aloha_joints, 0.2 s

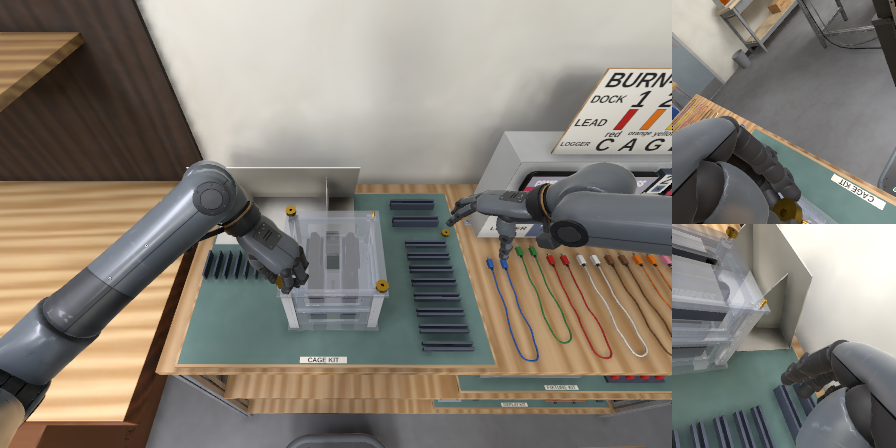R joints 86 99 -116 126 81 -18 5, 498 -297 262, 0 0 -100, 77 64 0, 96, tips 17 -13 122, 29 106 123, 6 106 125, -18 107 121. L joints 20 43 -28 122 85 -92 -58, 404 101 249, 0 0 -100, 43 90 0, 16, tips 16 -30 124, 25 -61 126, 6 -64 125, -13 -55 121. Torso joints 885. Base. Head -1 52. Camera 126 -1 773, 62 -1 -78, -1 -100 0
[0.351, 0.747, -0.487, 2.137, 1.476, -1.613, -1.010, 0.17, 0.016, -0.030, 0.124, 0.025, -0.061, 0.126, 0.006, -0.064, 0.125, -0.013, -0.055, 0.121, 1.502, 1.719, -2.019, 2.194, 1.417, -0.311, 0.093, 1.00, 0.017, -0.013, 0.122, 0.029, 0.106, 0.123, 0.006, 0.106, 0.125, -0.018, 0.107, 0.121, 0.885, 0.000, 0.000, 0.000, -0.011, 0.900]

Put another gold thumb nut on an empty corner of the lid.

[0.347, 0.746, -0.498, 2.129, 1.459, -1.605, -1.011, 0.01, 0.018, -0.043, 0.120, 0.024, -0.051, 0.122, 0.006, -0.060, 0.123, -0.013, -0.056, 0.121, 1.502, 1.719, -2.019, 2.194, 1.417, -0.311, 0.094, 1.00, 0.017, -0.013, 0.122, 0.029, 0.106, 0.123, 0.006, 0.106, 0.125, -0.018, 0.107, 0.121, 0.885, 0.000, 0.000, 0.000, -0.011, 0.900]
